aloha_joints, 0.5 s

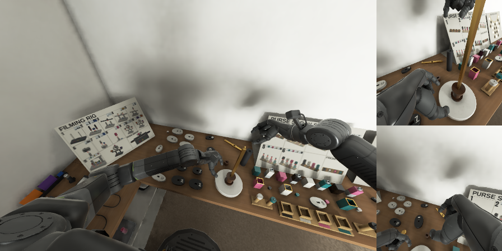R joints 61 56 -57 108 70 -52 58, 515 -160 1035, -1 58 -82, 100 3 1, 31, tips 15 15 124, 15 78 126, 6 44 74, -10 40 66, -21 39 59. L joints 37 28 -61 106 35 -53 60, 421 -40 864, -14 -51 -85, -96 28 0, 38, tips 15 -10 124, 15 -83 125, 7 -44 74, -10 -40 65, -22 -39 59. Torso joints 340. Base. Head 15 42. Camera 80 20 1439, 71 20 -67, 26 -97 0
[0.645, 0.484, -1.059, 1.858, 0.609, -0.926, 1.041, 0.40, 0.015, -0.010, 0.124, 0.015, -0.083, 0.125, 0.007, -0.044, 0.074, -0.010, -0.040, 0.065, -0.022, -0.039, 0.059, 1.059, 0.977, -1.000, 1.879, 1.220, -0.910, 1.004, 0.32, 0.015, 0.015, 0.124, 0.015, 0.078, 0.126, 0.006, 0.044, 0.074, -0.010, 0.040, 0.066, -0.021, 0.039, 0.059, 0.340, 0.000, 0.000, 0.000, 0.264, 0.724]

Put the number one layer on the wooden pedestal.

[0.329, 0.764, -0.942, 2.106, 0.356, -0.852, 1.265, 0.40, 0.015, -0.010, 0.124, 0.015, -0.084, 0.125, 0.007, -0.043, 0.074, -0.010, -0.040, 0.065, -0.022, -0.039, 0.060, 1.057, 0.978, -1.001, 1.877, 1.220, -0.908, 1.002, 0.32, 0.016, 0.015, 0.124, 0.015, 0.078, 0.126, 0.006, 0.044, 0.074, -0.010, 0.041, 0.066, -0.021, 0.039, 0.060, 0.341, 0.000, 0.000, 0.000, 0.266, 0.724]
